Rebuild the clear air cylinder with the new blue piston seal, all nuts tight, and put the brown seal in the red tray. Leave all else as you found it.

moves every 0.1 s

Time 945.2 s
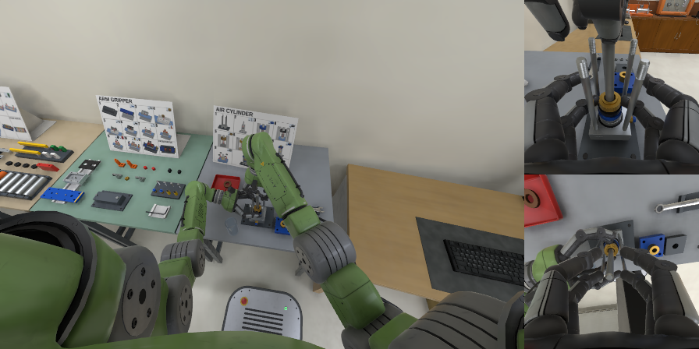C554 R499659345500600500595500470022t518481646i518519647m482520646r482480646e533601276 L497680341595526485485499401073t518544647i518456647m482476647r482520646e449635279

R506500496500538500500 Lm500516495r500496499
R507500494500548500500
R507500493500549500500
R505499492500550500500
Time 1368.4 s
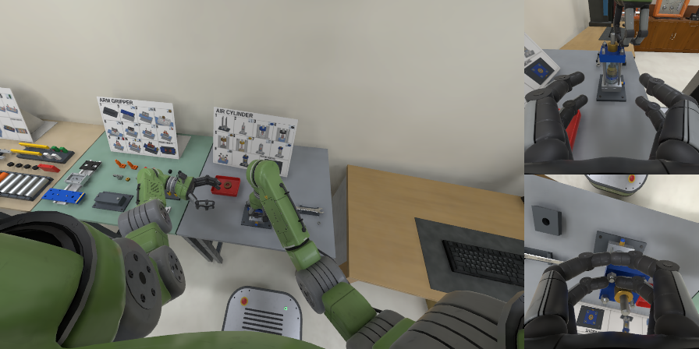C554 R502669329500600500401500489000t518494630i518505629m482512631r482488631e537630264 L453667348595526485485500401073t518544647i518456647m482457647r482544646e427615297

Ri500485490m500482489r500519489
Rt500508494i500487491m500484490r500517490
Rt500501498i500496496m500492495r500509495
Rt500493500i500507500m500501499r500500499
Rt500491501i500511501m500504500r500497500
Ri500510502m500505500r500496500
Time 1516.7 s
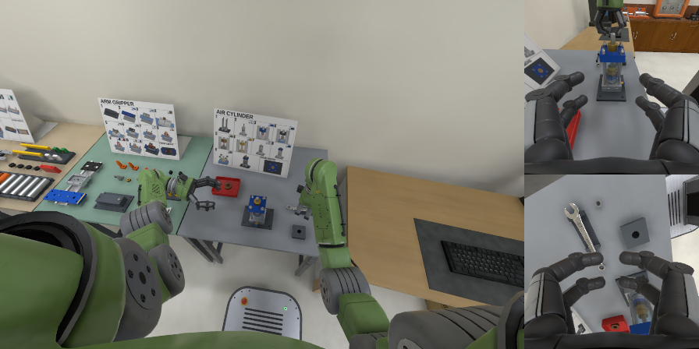C554 R546677336500600500448500414018t519483631i518517631m482517630r482483630e550633261 L453669348595526485485500401073t518544647i518456647m482457647r482544646e427617297

R512510494500520500500
R511510494500519500500
R511510494500519500500
R511510494500520500500
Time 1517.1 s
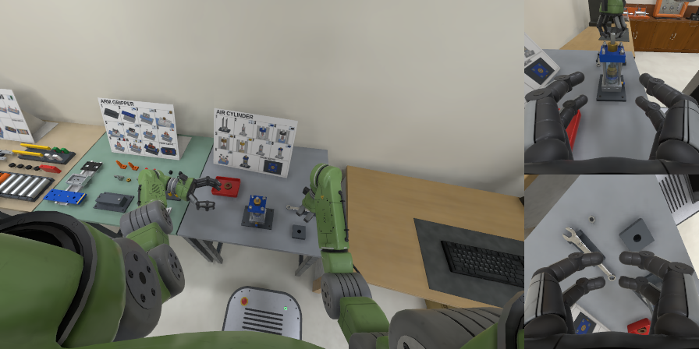C554 R550681334500600500429500429018t519483631i518517631m482517630r482483630e551635258 L453669348595526485485500401073t518544647i518456647m482457647r482544646e427617297

R511510494500520500500
R511510495500520500500
R511510495500520500500
R511510495500520500500
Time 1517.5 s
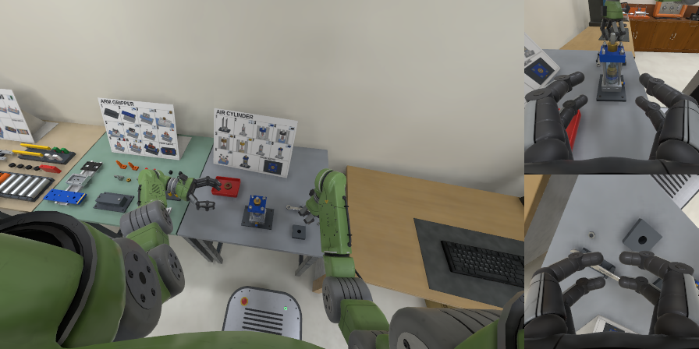C554 R555686332500600500410500456018t519483631i518517631m482517630r482483630e552637256 L453669348595526485485500401073t518544647i518456647m482457647r482544646e427617297

R511510494500520500500
R511510494500520500500
R511510494500520500500
R511510494500519500500
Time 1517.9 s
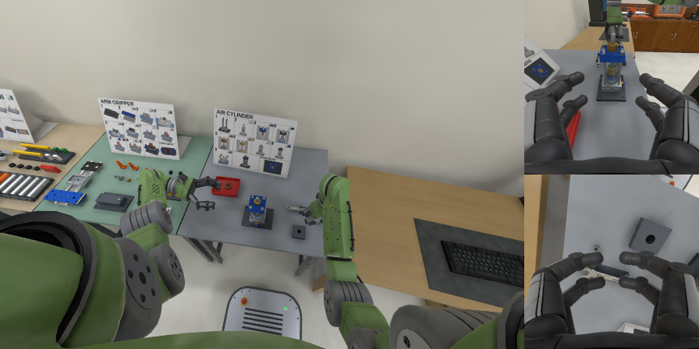C554 R559690330499600500401499484018t519483631i518517631m482517630r482483630e553639254 L453669348595526485485500401073t518544647i518456647m482457647r482544646e427617297

R511511494500519500500
R511512494500519500500
R511514495500517500500
R510518495500514500500
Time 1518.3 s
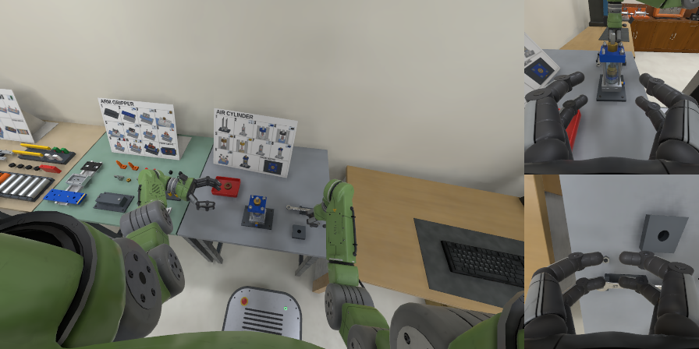C554 R563695328499600500400499507018t519483631i518517631m482517630r482483630e554641252 L453669348595526485485500401073t518544647i518456647m482457647r482544646e427617297

R508523496500508500500
R506524498501504500500
R503520498
R502513499
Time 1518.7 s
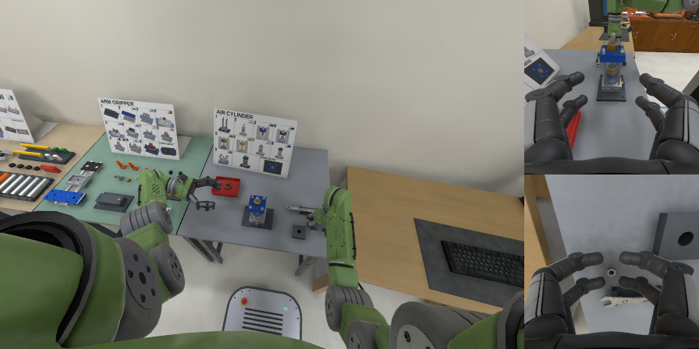C554 R565705327499600500401499515018t519483631i518517631m482517630r482483630e554642251 L453669348595526485485500401073t518544647i518456647m482457647r482544646e427617297

R501506499
hold
hold
R500502499
R500504500500499499500
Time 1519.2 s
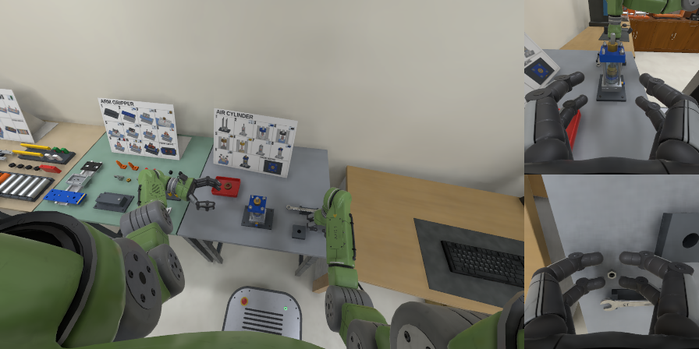C554 R565706328499600500401499515018t519483631i518517631m482517630r482483630e554642251 L453669348595526485485500401073t518544647i518456647m482457647r482544646e427617297

R501505500
R501504499500500500500
R501504498
R501503499
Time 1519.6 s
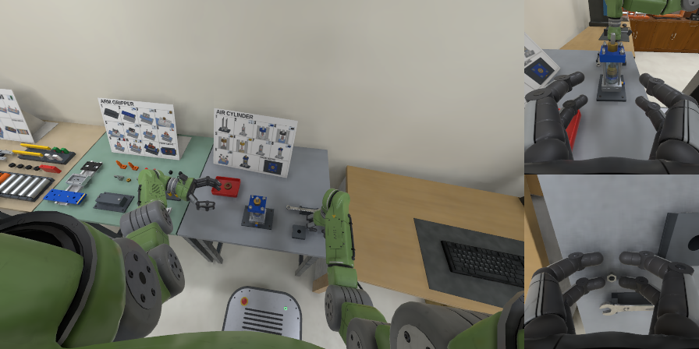C554 R565708328500600500401500515018t519483631i518517631m482517630r482483630e554642251 L453669348595526485485500401073t518544647i518456647m482457647r482544646e427617297

hold
hold
hold
Rt500505500i500495500m500495500r500505500
hold
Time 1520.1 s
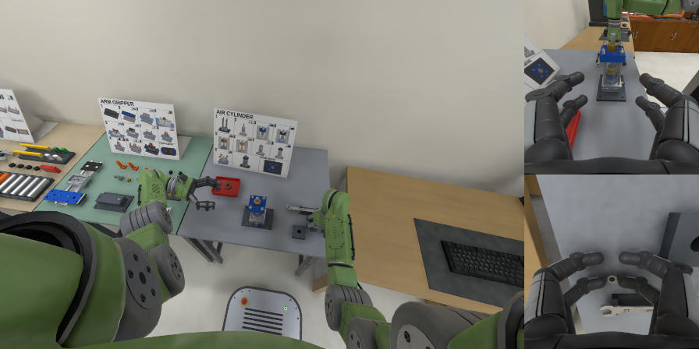C554 R565709328500600500401500515014t519485631i518515631m482515630r482485630e554642251 L453669348595526485485500401073t518544647i518456647m482457647r482544646e427617297

Rt500505500i500495500m500495500
Rt500503500i500495500m500495500r500505500
Rt500503500i500495500m500495500r500505500
Rt500503500i500495500m500501500r500499500
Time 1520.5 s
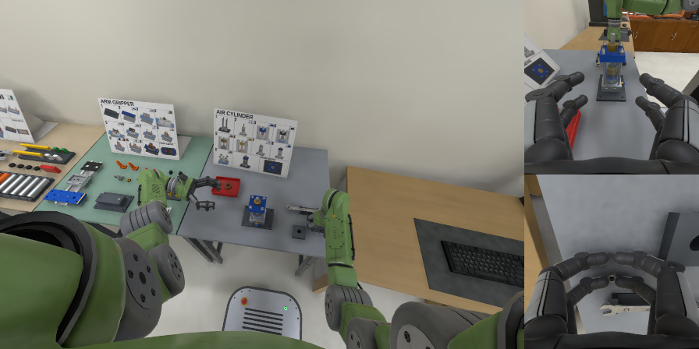C554 R565708328500600500401500515003t519490631i518509631m482512632r482488631e554642251 L453669348595526485485500401073t518544647i518456647m482457647r482544646e427617297

Rt500504500i500495500m500500499r500500499
Rt500504500i500496500
Rt500504500i500497500
Rt500501498i500496497m500496498r500504498
Rt500501497i500494496m500494497r500506497
Rt500503497i500493496m500493497r500507497
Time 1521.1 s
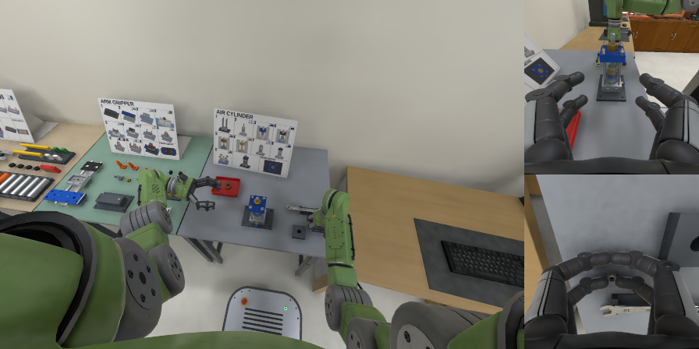C554 R565709328500600500401500515000t519493630i518505630m482512630r482488630e554642251 L453669348595526485485500401073t518544647i518456647m482457647r482544646e427617297

Rm500492497r500508497
Rt500504498i500493496m500491496r500509496
Rt500505498
Rt500505497i500492495m500490495r500510495
Rt500506497i500491495m500489494r500511494
Ri500490494m500488494r500512494
Rt500506496m500487493r500513493
Rt500507496i500489493
Rt500507495i500488492m500486492r500514492
R500499499t500508495i500487492m500485492r500515492
R500497499i500486491m500484491r500516491
R501494499t500509494i500486490m500484490r500517490
R501491499i500485490m500483489r500517489
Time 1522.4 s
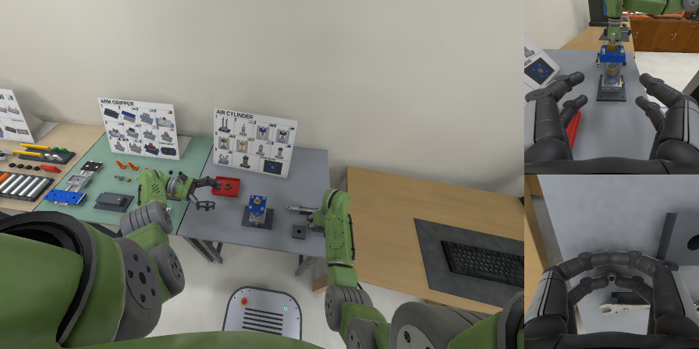C554 R565708328500600500401500515000t519493630i518504630m482512631r482488631e554642251 L453669348595526485485500401073t518544647i518456647m482457647r482544646e427617297

R501492499t500510493i500484489m500482488r500518488
Rm500481488r500519488
Rt500511492i500483487m500481487r500519487
Ri500482487m500480486r500520486
Rt500512492m500479486r500521486
